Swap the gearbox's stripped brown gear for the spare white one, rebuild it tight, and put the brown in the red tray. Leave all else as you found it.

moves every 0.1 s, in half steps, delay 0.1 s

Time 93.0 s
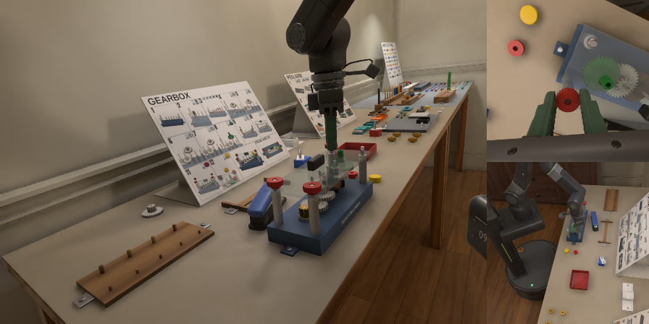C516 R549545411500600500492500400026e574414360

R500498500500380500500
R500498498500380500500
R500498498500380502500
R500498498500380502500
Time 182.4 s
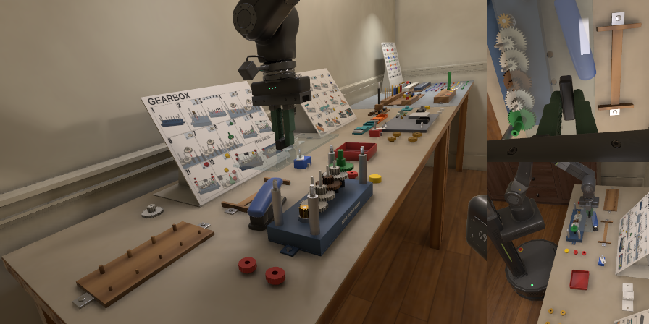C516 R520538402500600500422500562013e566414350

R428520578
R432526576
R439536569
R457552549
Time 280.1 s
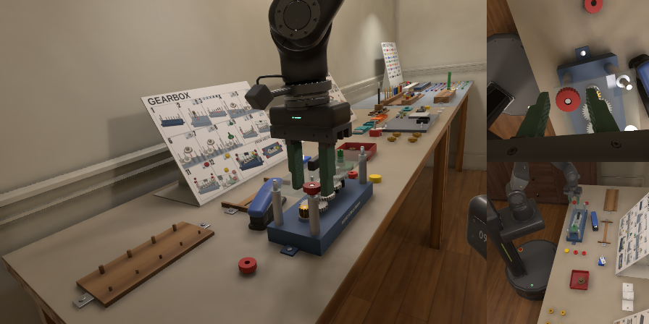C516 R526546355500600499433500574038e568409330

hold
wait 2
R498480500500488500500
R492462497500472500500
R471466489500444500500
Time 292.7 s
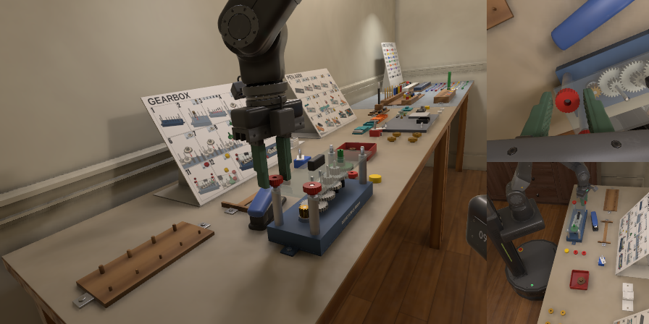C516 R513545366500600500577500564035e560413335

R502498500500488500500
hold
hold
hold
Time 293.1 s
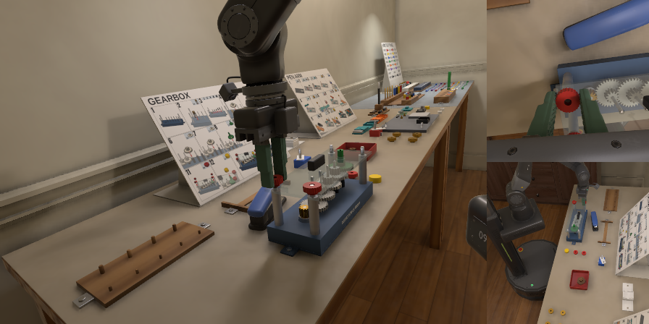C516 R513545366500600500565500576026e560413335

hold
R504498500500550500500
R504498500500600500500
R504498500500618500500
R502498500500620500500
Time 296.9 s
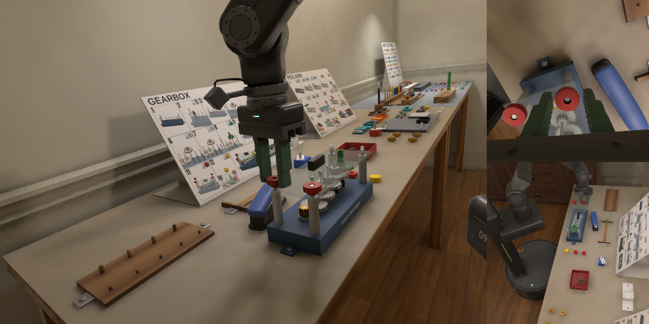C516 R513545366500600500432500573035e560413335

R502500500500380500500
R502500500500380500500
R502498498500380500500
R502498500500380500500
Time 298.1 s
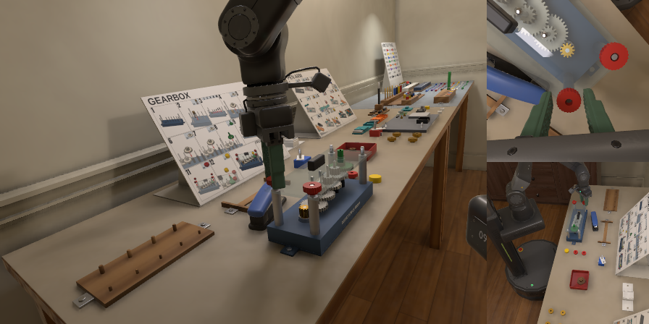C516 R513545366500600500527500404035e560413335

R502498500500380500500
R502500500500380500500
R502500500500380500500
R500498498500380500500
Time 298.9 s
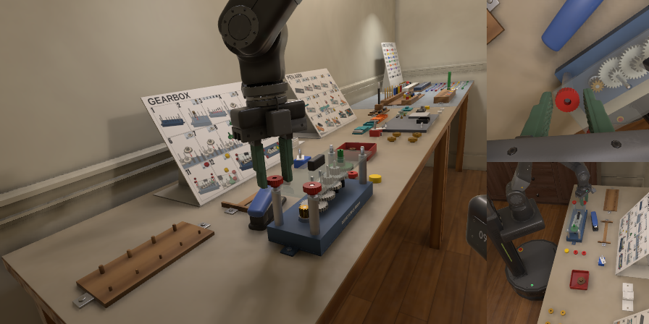C516 R513545366500600500588500547035e560413335

R502500500500464502500
R502498500500488500500
hold
hold
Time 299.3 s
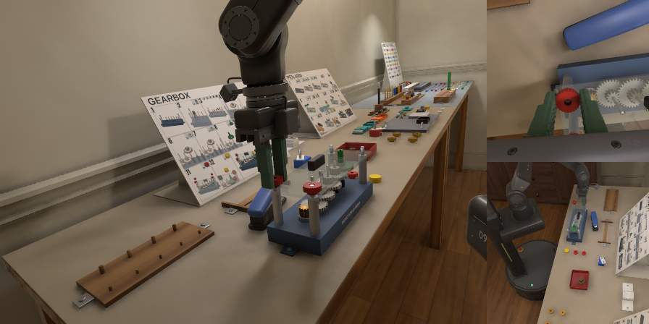C516 R513545366500600500565500576026e560413335

hold
hold
R502498500500550500500
R502498500500600500500
R502498500500620500500
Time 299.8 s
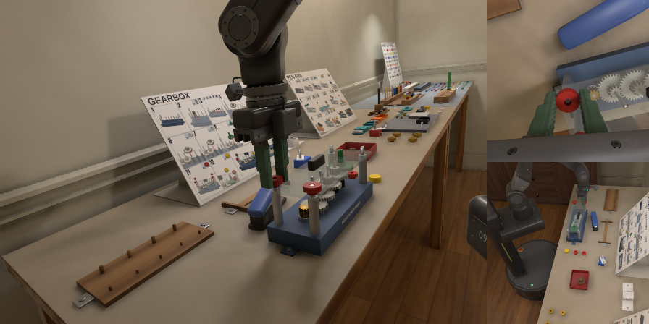C516 R513545366500600500582500558026e560413335

R502498500500620500500
R502498500500620500500
R502498500500620500500
R502498500500620500500
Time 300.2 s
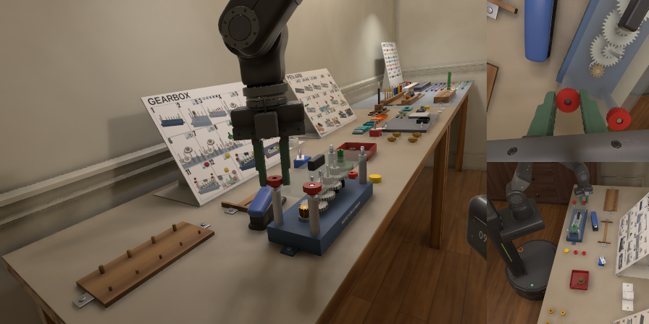C516 R513545366500600500596500473026e560413335

R502498500500620500500
R502498500500620500500
R502498500500620500500
R502498500500620500500
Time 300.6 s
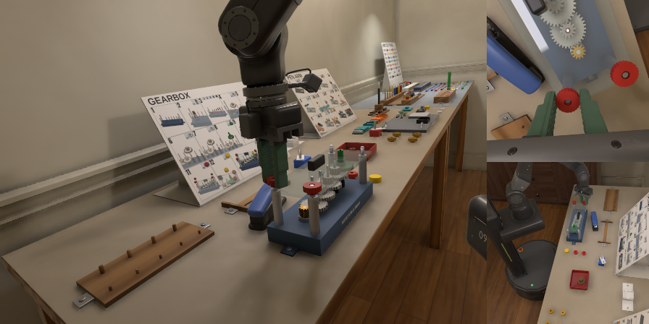C516 R513546366500600500540500408026e560413335

R502498500500620500500
R502498500500620500500
R502498500500620500500
R502498500500620500500
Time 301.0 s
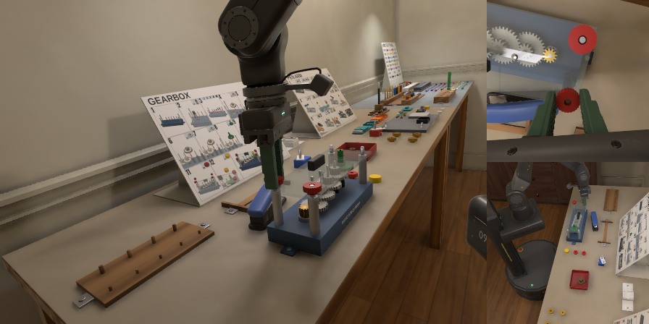C516 R513546366500600500453500411026e560413335

R502498502500620500500
R502498502500620500500
R502498502500620500500
R502498502500620500500
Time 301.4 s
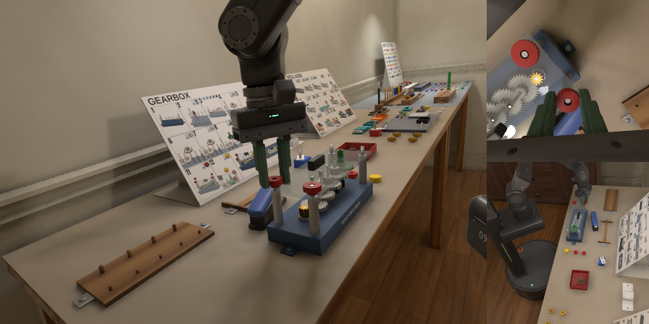C516 R513546366500600500402500481026e560413335

R502498502500620500500
R502498502500620500500
R502498502500620500500
R502498502500620500500
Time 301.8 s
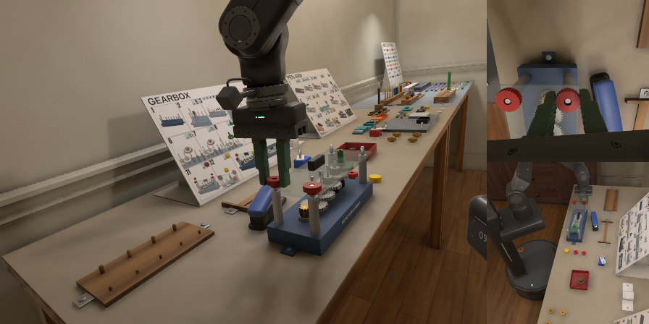C516 R513546366500600500423500564026e560413335

R502498500500612500515
R502498500500576500509
R502498500500536500500
R502498502500512500500
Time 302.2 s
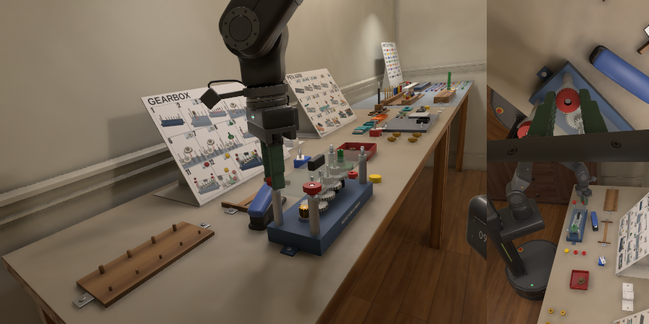C516 R513546366500600500480500598026e560413335

hold
hold
hold
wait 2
R502498498500452500500
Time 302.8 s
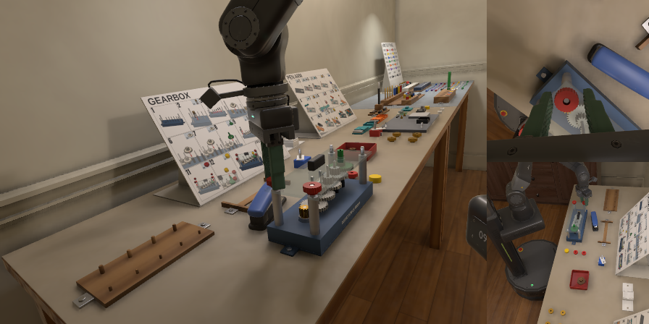C516 R513546366500600500483500598035e560413335

R502498498500402500500
R502500498500382500500
R502500500500380500500
R502498500500380500500
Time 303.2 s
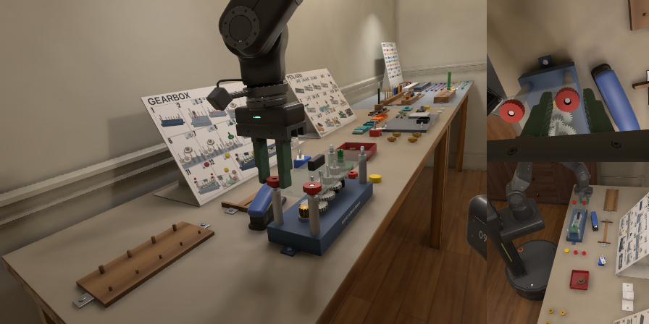C516 R513546366500600500424500565035e560413335

R502498500500380500500
R502498500500380500500
R502500500500380500500
R502500500500380500500
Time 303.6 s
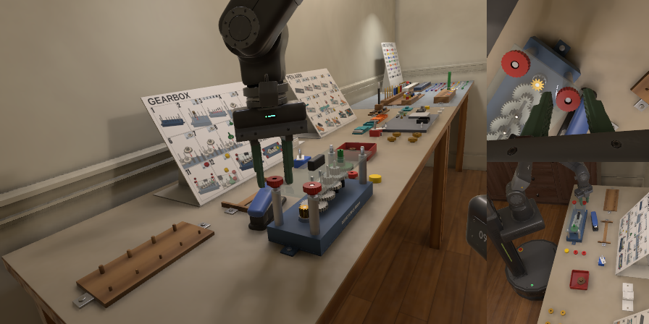C516 R513546366500600500402500482035e560413335

R502498498500380500500
R502498498500380500500
R502498500500380500500
R502500500500380500500
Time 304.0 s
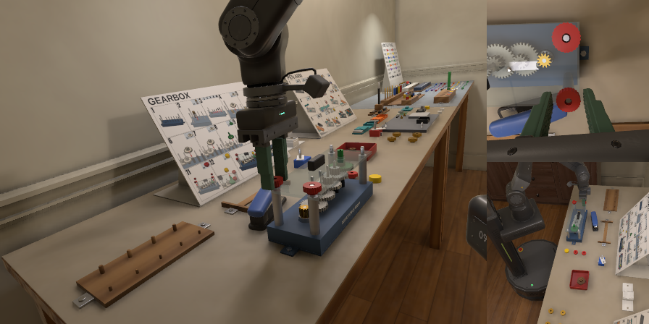C516 R513546366500600500452500412035e560413335

R502500500500380500500
R502498498500380500500
R502498498500380500500
R502498500500380502500
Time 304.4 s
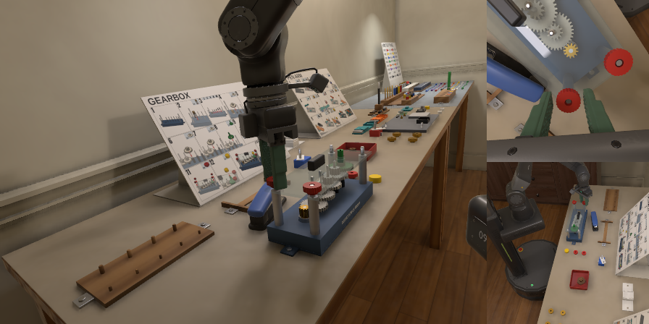C516 R513546366500600500538500408035e560413335

R502500500500380502500
R502498500502382500500
R500498498502380500500
R502498498500380500500
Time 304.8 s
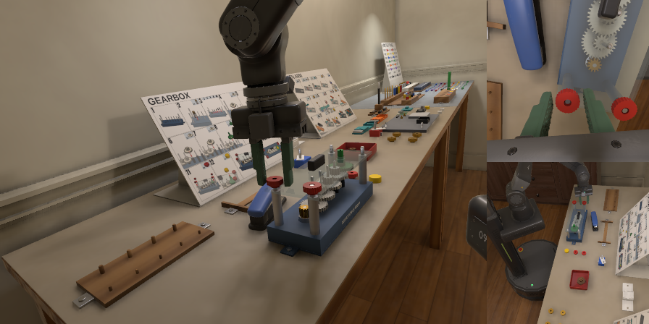C516 R513546366500600500596500471035e560413335

R502500500500380500500
R502500500500380500500
R502498500500388500480
R502498500500424500500
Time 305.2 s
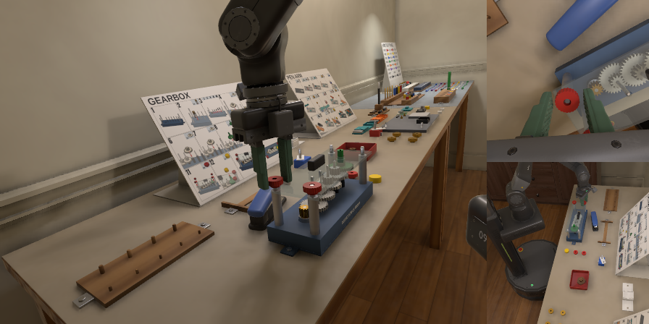C516 R513546366500600500583500556035e560413335

R502498500500464500500
hold
R502500500500498500500
hold
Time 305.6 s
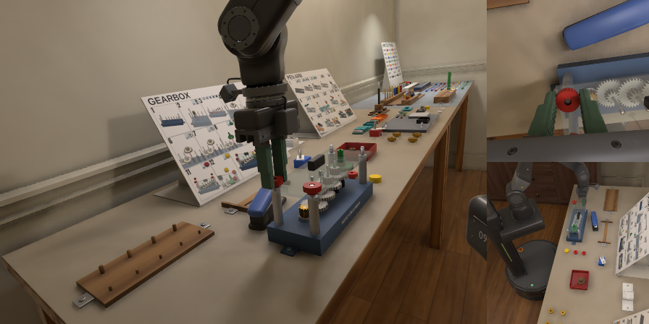C516 R513546366500600500566500576026e560413335

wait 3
R502500500500550500500
R502500500500598500500
R502500500500618500500
R502500500500620500500
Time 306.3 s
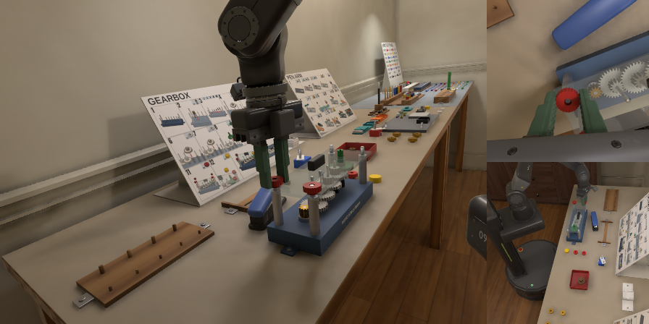C516 R513546366500600500588500548026e560413335

R502500500500620500500
R502500500500620500500
R502500500500620500500
R502500500500620500500
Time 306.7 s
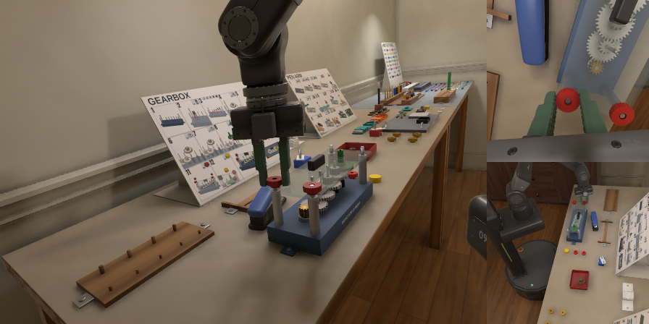C516 R513546366500600500593500462026e560413335

R502500500500620500500
R502500500500620500500
R502500500500620500500
R502500500500620500500
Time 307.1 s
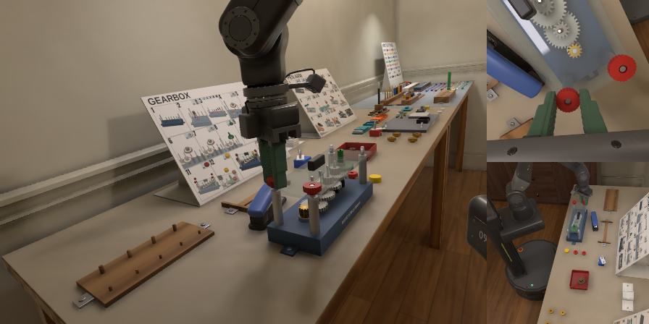C516 R513546366500600500529500404026e560413335

R502500500500620500500
R502500500500620500500
R502500500500620500500
R502500502500620500500
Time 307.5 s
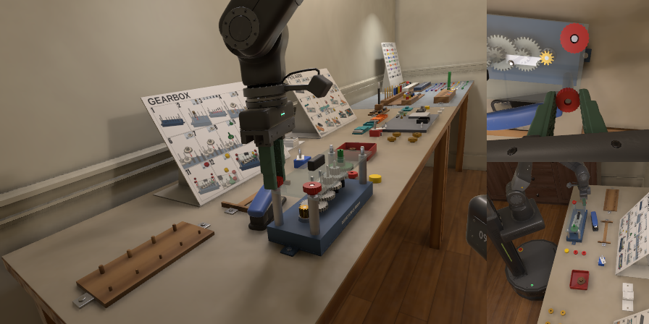C516 R513546366500600500444500417026e560413335

R502500502500620500500
R502500502500620500500
R502500502500620500500
R502500502500620500500
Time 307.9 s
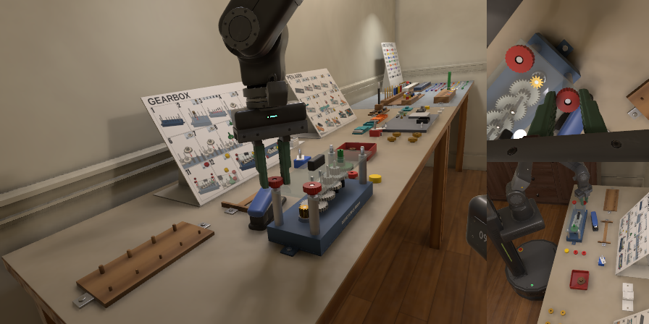C516 R513546366500600500400500492026e560413335

R502500502500620500500
R502500502500620500500
R502500502500620500500
R502500502500612500514
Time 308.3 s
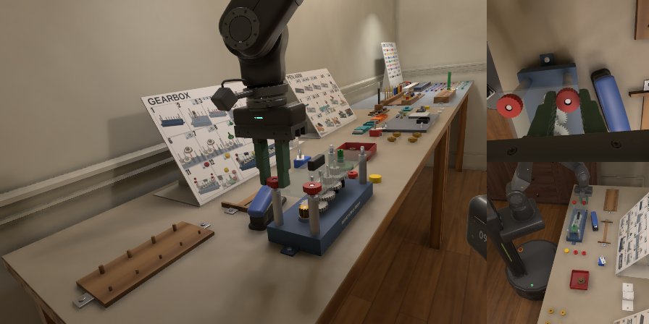C516 R513546366500600500431500572026e560413335

R502500500500576500510
R502500500500536500500
R502500500500512500500
hold
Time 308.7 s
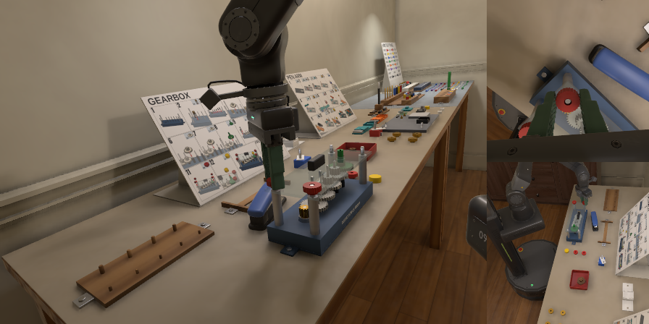C516 R513546366500600500482500598036e560413335

R502498500
hold
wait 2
R502498500500450500500
R502498500500400500500
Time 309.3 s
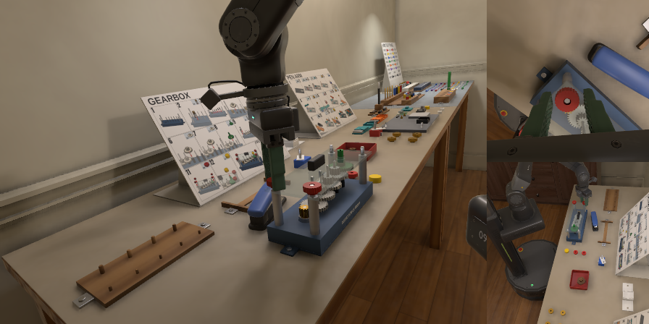C516 R513546366500600500483500598036e560413335

R502500500500382500500
R502500498500382500500
R502498498500380500500
R502498500500380500500
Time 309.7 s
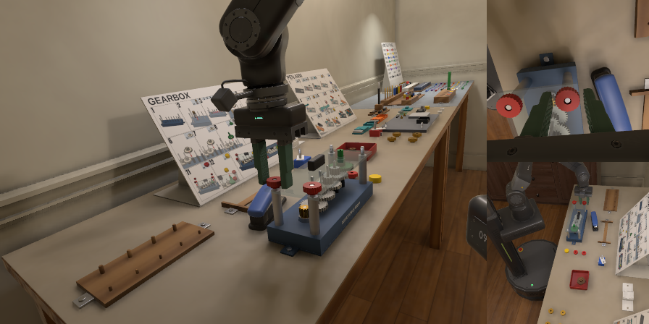C516 R513546366500600500418500557036e560413335

R502500500500380500500
R502500500500380500500
R502498498500380500500
R502498500500380500500
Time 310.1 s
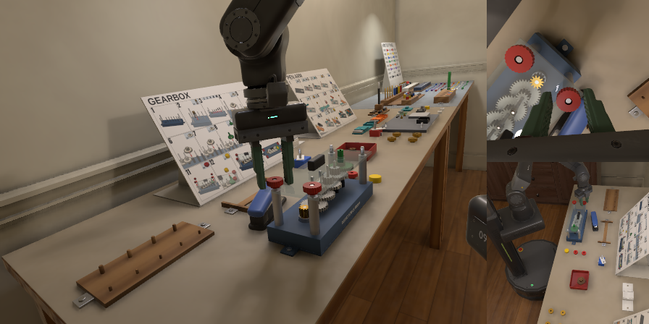C516 R513546366500600500404500471036e560413335

R500498500500380500500
R500500500500380500500
R502500498500380500500
R502498498500380500500
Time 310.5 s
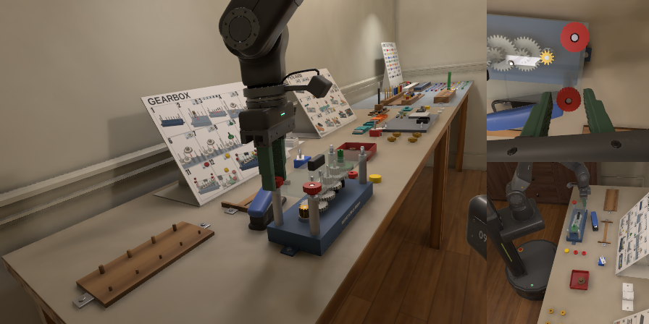C516 R513546366500600500462500407036e560413335

R502498500502380500500
R502498500502380500500
R502500498500382500500
R502498500500382500500
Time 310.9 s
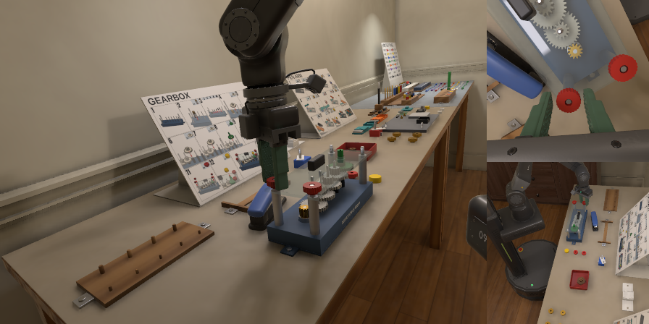C516 R513546366500600500548500412036e560413335

R502498500500380500500
R502498500500380500500
R502500500500380500500
R502500500500380500500
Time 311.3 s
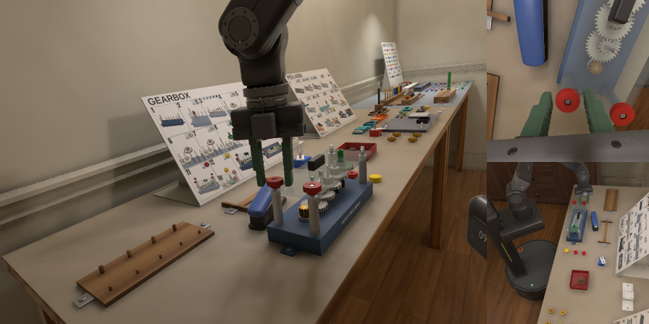C516 R513546366500600500598500482036e560413335

R502500498500380500500
R502498498500388502480
R502498500500424502500
R502498500500464500500
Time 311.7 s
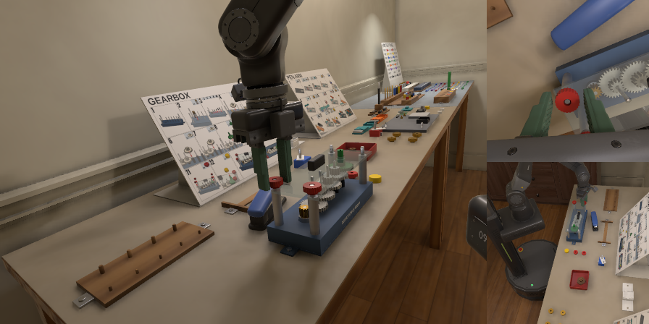C516 R513546366500600500577500564036e560413335

R500500500500488500500
hold
hold
hold
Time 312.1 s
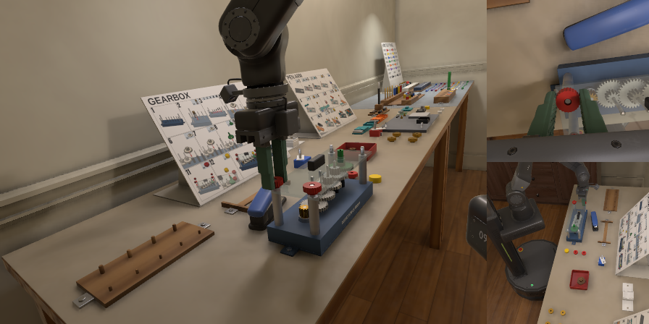C516 R513546366500600500565500576026e560413335

hold
R502500500500550500500
R502500500500600500500
R502500500500618500500
R502500500500620500500
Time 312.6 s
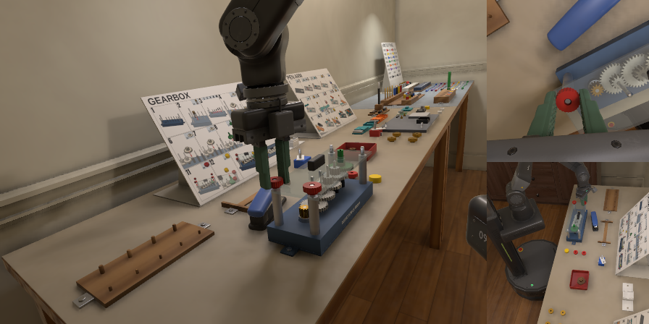C516 R513546366500600500592500538026e560413335

R502500500500620500500
R502500500500620500500
R502500500500620500500
R502500500500620500500
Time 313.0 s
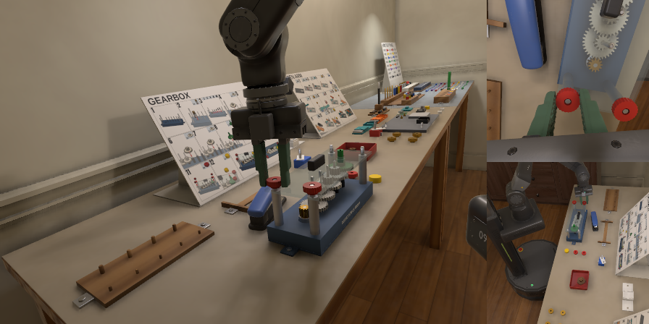C516 R513546366500600500588500452026e560413335

R502500500500620500500
R502500500500620500500
R502500500500620500500
R502500500500620500500
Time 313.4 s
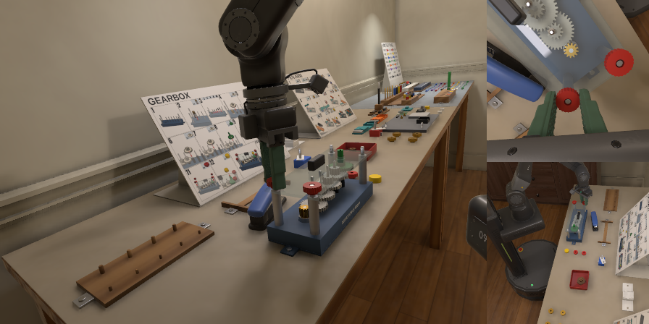C516 R513546366500600500518500402026e560413335

R502500500500620500500
R502500500500620500500
R502500500500620500500
R502500500500612500500
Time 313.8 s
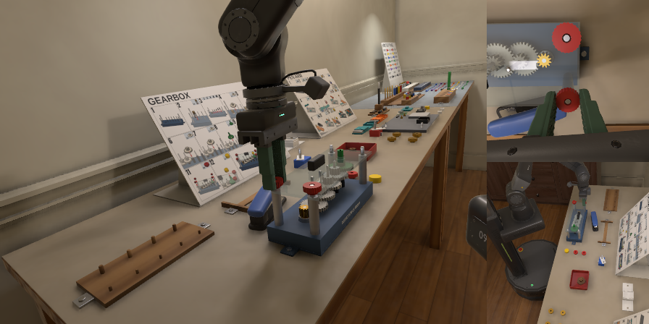C516 R513546366500600500435500424026e559413335

R502500500500570500500
R502500500500526502500
hold
hold
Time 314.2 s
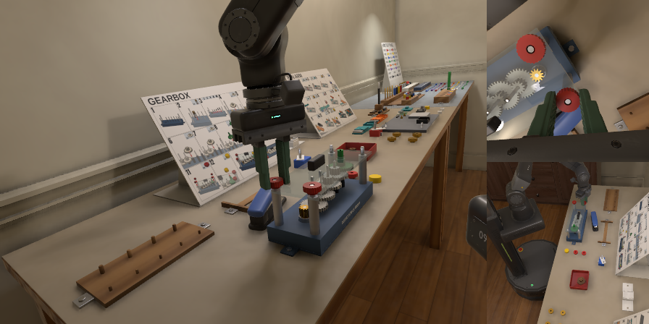C516 R513546366500600500409500458026e559413335

R502500500500518500500
R502500500500536500500
R502500500500544500500
R502500500500546500500
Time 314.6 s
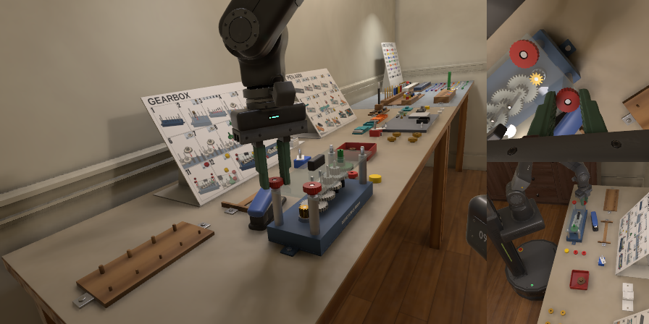C516 R513546366500600500403500474026e559413335

R502500500500546500500
R502500500500544500500
R502500500500534500500
R502500500500522500500
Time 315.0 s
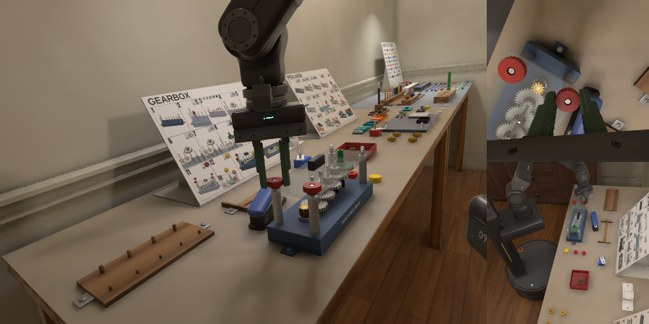C516 R513546366500600500400500506026e559413335

R502500500500516500500
R502500500500516502500
R502498500500516502500
R502498500500518500500
